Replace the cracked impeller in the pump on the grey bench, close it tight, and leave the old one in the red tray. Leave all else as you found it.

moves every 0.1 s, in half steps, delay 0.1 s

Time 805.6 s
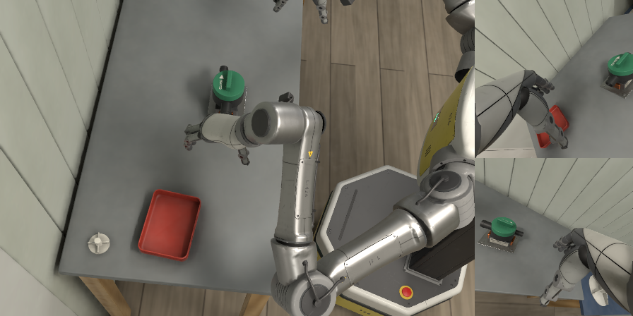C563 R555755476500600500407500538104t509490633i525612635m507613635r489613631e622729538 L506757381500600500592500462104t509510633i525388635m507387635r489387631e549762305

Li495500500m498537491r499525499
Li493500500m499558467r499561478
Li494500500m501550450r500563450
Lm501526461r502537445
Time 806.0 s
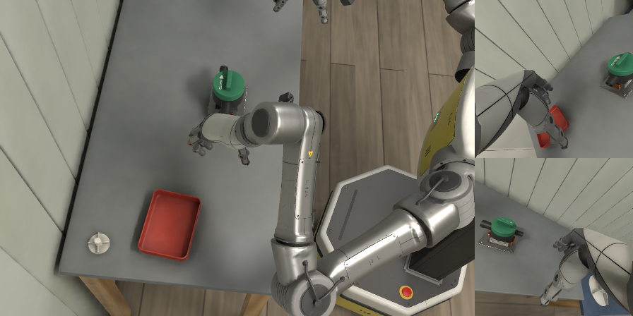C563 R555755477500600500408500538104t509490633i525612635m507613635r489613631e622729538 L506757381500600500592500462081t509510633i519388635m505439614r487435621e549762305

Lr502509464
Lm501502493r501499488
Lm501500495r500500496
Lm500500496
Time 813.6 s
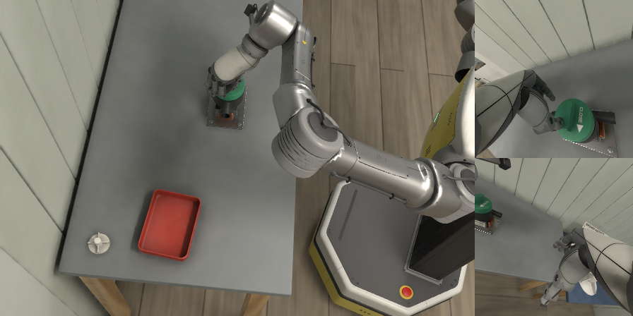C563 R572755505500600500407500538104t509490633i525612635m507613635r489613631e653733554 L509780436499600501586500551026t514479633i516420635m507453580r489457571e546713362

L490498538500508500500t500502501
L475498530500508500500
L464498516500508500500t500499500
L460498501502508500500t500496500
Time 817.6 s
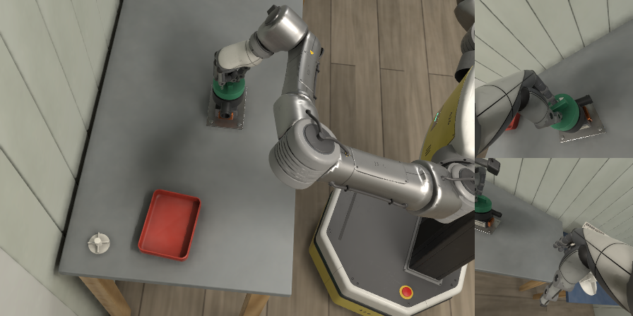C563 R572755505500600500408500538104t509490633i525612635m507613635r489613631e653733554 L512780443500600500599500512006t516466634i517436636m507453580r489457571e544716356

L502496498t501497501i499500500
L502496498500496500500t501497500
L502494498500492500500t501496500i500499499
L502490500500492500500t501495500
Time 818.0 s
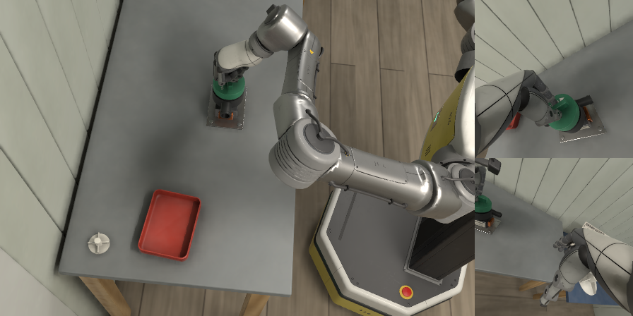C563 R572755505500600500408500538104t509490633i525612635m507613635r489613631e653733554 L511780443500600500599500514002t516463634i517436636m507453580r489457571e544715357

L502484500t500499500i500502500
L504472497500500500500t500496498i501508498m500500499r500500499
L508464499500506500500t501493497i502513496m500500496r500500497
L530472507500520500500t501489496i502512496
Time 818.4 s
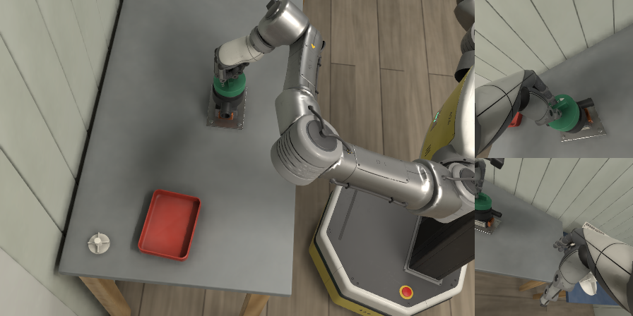C563 R572755505500600500408500538104t509490633i525612635m507613635r489613631e653733554 L512775443500600500599500516001t516462634i517437635m507453580r489457570e545714357

L554488518500538500500t501489497m500500496r500500497
L583502527500560500500t501489497m500500497r500500497e500498478
L603514534500576500500t501489497m500500497r500500497e496506476
L603526534500576500500t501489497m500500497r500499497e491518483
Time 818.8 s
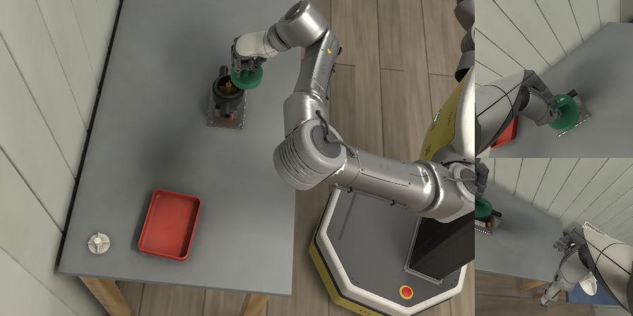C563 R572755505500600500407500538104t509490633i525612635m507613635r489613631e653733554 L525774448500600500598500482000t517462634i517438635m507453575r489457566e546712354

L586540529502564500500t501489497m500500497r500499497e484532490
L556566519502542498500t501489497m500500497r500499497e478546500
L530590509502524498500t501489496m500500497r500499497e473560508
L512602502t501489496m500500497e471570511
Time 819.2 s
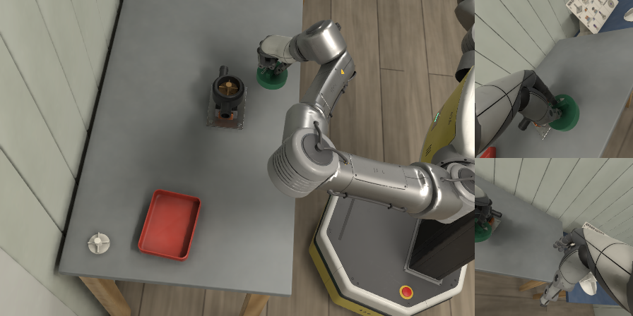C563 R572755505500600500408500538104t509490633i525612635m507613635r489613631e653733554 L540785454499600500584501445000t517461634i517438635m507453571r489455562e543717353

L504594497t501489496m500499497r500499498e476566512
L502570498t501490497r500498499e483548509
L502542498t501490497e488534504
L504518497
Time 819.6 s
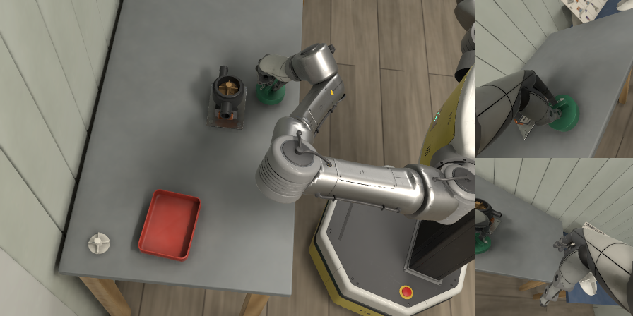C563 R572755505500600500408500538104t509490633i525612635m507613635r489613631e653733554 L541802454499600500582500443000t517461634i517438635m507452568r489454560e539729355

Lt501489497
Lt501489497
Lt501490497
Lt500492498i501508498
Lt500497499i500503499
L502500498t500501500i500499500
hold
Lt500501500i500499500
Lt500501500i500499500
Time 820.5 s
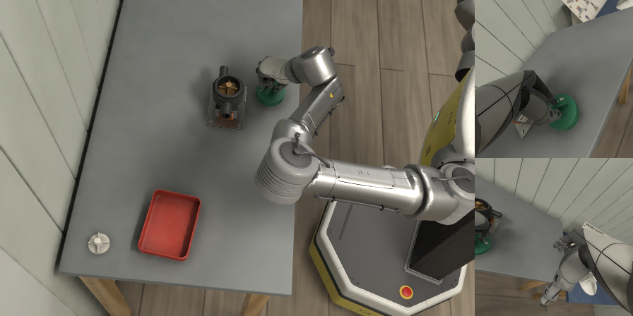C563 R572755505500600500408500538104t509490633i525612635m507613635r489613631e653733554 L541804454500600501582501443002t516463634i517436635m507452568r489453560e538732355

L502496498t500503500i500497500
L502490498t499506500i499493500m500501503r500502503
L500480498t499506500i499493500m500500505r500503507
L500464498500502500500m500503506r500503507
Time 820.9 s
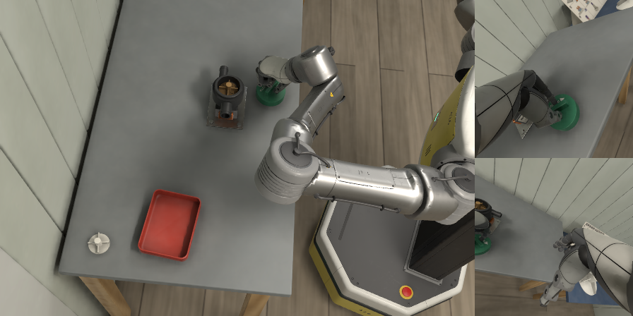C563 R572755505500600500408500538104t509490633i525612635m507613635r489613631e653733554 L541803454500600500582500443009t516467634i517432635m507452570r489454562e538731355

L497448496m500501507r500501506
L484424490500508500500t500501500r500500504
L465406483500516500500m499499504r500500503e523448454
L439420473500520500500
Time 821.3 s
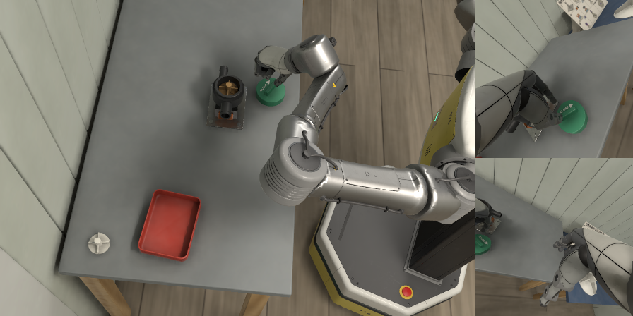C563 R572755505500600500407500538104t509490633i525612635m507613635r489613631e653733554 L540793454500600500581501441013t515470634i516428636m507454577r489456569e540725352

L418444467500520500500m500500502
L401472462500520500500m500500502r500500501
L398492460500520500500
L424504470502514500500m500499501
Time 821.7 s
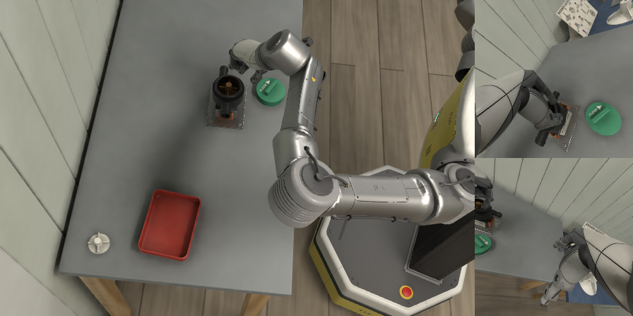C563 R572755505500600500408500538104t509490633i525612635m507613635r489613631e653733554 L520780446500600500569500428013t515470634i516428636m507454579r489456571e544721339

L456508481502508502500
L482504491500504502500
hold
hold
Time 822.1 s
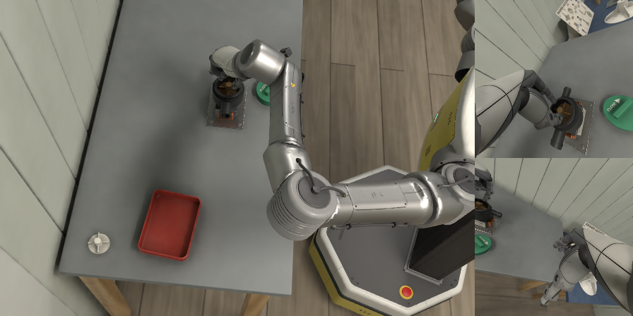C563 R572755505500600500408500538104t509490633i525612635m507613635r489613631e653733554 L511782443500600500565500424013t515470634i516428636m507453580r489456571e543724335

hold
hold
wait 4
L502512500t500497500i500504500
L500524500t501495500i500506500e495508507
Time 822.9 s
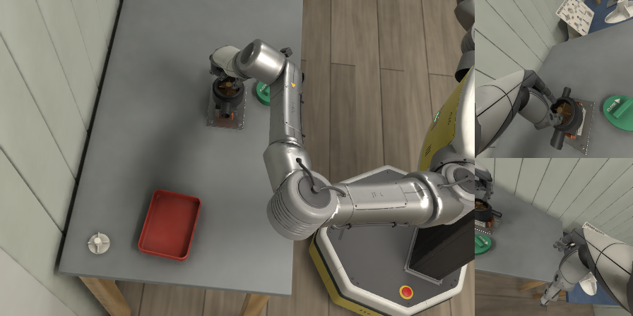C563 R572755505500600500408500538104t509490633i525612635m507613635r489613631e653733554 L512782443500600500565500424013t515470634i516428636m507453580r489456571e543724335

L500528500
L502522498t501496500i501506500
L504514497t501496500i501506500
L502506498t501496500i501506500
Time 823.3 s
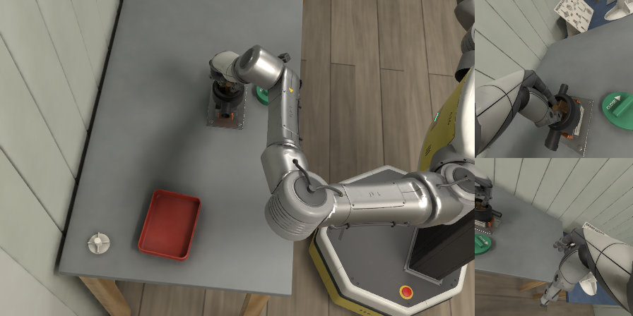C563 R572755505500600500408500538104t509490633i525612635m507613635r489613631e653733554 L511787443500600500565500424005t516465634i517435636m507453580r489456571e543726335

Lt500501500i500502499
L502502498t500496499i501506498m500500499r500500499
Lt501492497i502510496m500500497r500500497
L502498498t501488497i502513496m500500496
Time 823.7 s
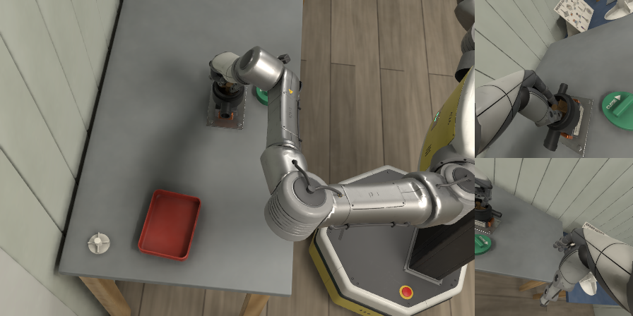C563 R572755505500600500408500538104t509490633i525612635m507613635r489613631e653733554 L511788443500600500565500424003t516464634i517436636m507453580r489456571e542727335

L502488498t501489497r500500497
L502478498t501490497m500500497r500500497
L502464498t501490497m500500497r500500497
L501456496t501490497m500500497r500500497
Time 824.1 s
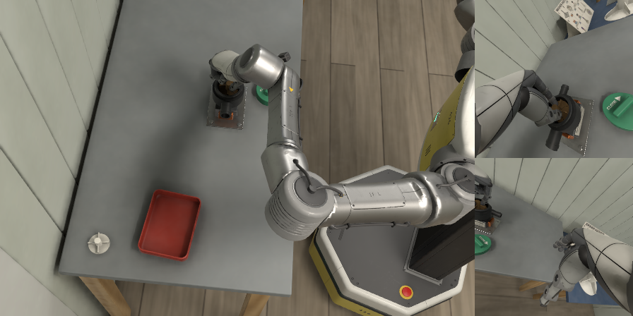C563 R572755505500600500408500538104t509490633i525612635m507613635r489613631e653733554 L511786443500600500565500424002t516463634i517437636m507453576r489456567e543726335

L497458482t501489497m500500497r500499497
L488468465498496500500t501489496m500500497r500499497
L475484435500494500500t501489496m500500497r500499497
L465498408500492500500t501489496m500500497e521504432
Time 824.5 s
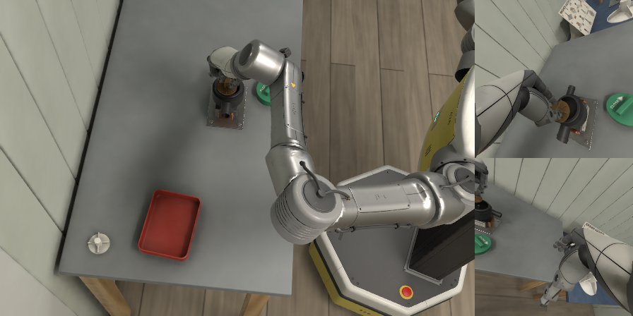C563 R572755505500600500407500538104t509490633i525612635m507613635r489613631e653733554 L510778438500600500566500425002t516463634i517438636m507452572r489455563e545722332

L458512391500490500500t501489497i502511496m500500497r500499498e526508425
L457518387500490500500e528514424
L458522389500490500500e529518428
L458522389500490500500e530518434
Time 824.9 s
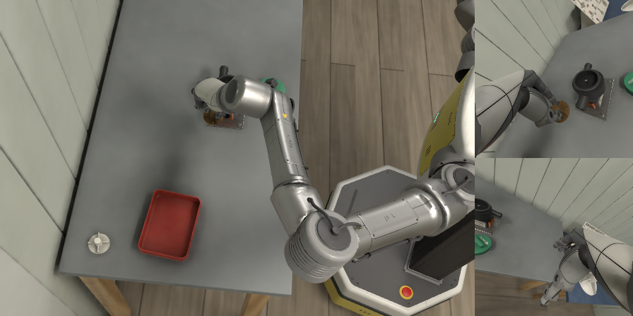C563 R572755505500600500407500538104t509490633i525612635m507613635r489613631e653733554 L501781415500600500571501430002t516464634i518438635m507452568r489454561e551724316

L458524389498490500500e530518438
L458524389498490500500e530516447
L458524391498488500500e530514450
L458522391500488500500e529514457
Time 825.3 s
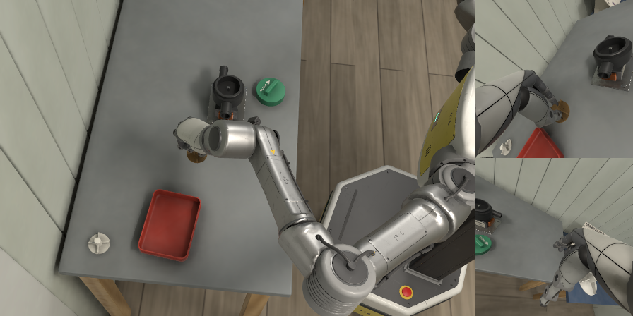C563 R572755504500600500407500538104t509490633i525612635m507613635r489613631e653733554 L491786391500600500576500436002t516464634i518438635m507452568r489454560e558727301

L458524391500490500500e528514461
L458522393500490500500e525512468
L464520401498490500500
L468518416498492500500
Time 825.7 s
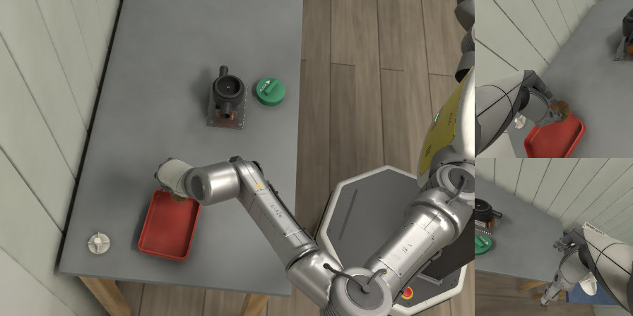C563 R572755504500600500407500538104t509490633i525612635m507613635r489613631e653733554 L482792368500600500581500442002t516464634i518438635m507452568r489454560e565730292

L481522446498494500500
L492524475
L499516492t502490497i501508497m500499499r500499500
Lt501494498i500505498m500499500
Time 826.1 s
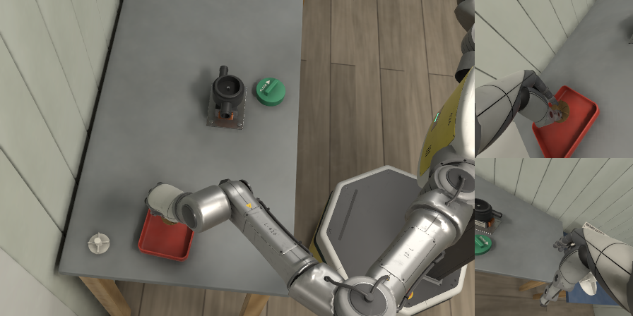C563 R572755504500600500408500538104t509490633i525612635m507613635r489613631e653733554 L478797358500600500583500445002t516464634i518438635m507452568r489454560e568732289

Lt501495499i500504499m500500502r500500501
Lm500501503r500501502
Lm500501503r500501503
hold
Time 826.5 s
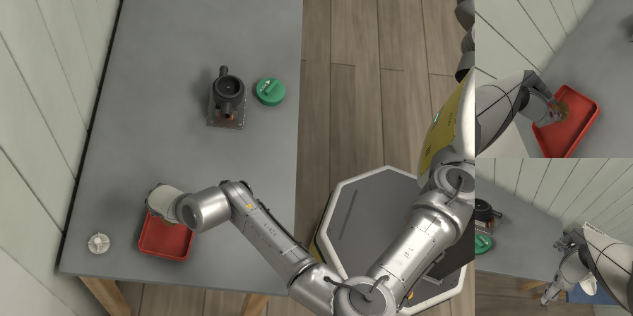C563 R572755504500600500408500538104t509490633i525612635m507613635r489613631e653733554 L478797358500600499583500445003t516464634i517436636m507452570r489454562e568732289

L502496502
hold
L502496502
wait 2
L502514502502500500500
